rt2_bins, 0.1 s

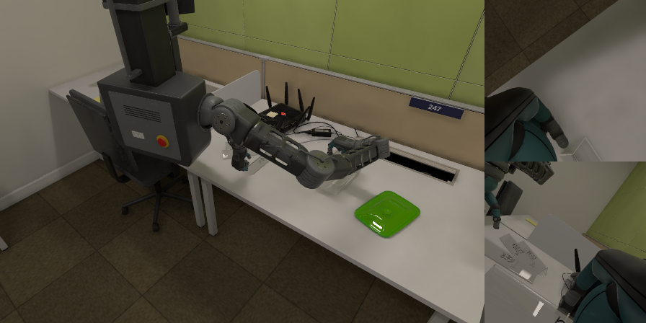R 396 -547 119, 17 44 -88, 31 82 47, 39, tips 14 -3 125, 20 51 124, 4 50 122, -9 33 67. L 271 -194 64, 72 -18 -67, 64 -18 74, 22, tips 15 -21 124, 15 -72 125, 7 -44 74, -10 -40 66. Base. Camera -755 -685 955, 71 35 -61, 42 -91 -4

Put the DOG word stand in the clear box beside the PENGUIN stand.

0 129 128 118 132 128 130 193 128 128 128 128 128 128 128 128 128 128 128 128 128 128 128 128 128 128 198 128 128 128 128 128 128 128 128 128 128 128 128 128 128 128
